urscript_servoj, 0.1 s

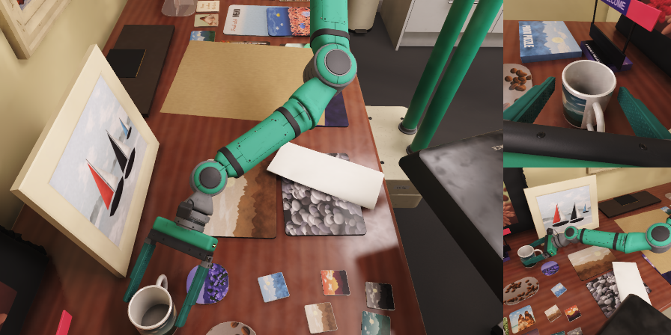R joints 82 -59 -98 58 -4 -32 115, 412 871 69, 34 83 -44, 93 -38 0, 108. Camera 216 1123 799, 2 -65 -76, -100 -2 0
servoj([1.4363, -1.0377, -1.7062, 1.0167, -0.0757, -0.5548, 2.0138])
rq_move(40)

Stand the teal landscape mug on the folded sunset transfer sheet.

servoj([1.4861, -1.0515, -1.7149, 0.9218, -0.0781, -0.5053, 1.9981])
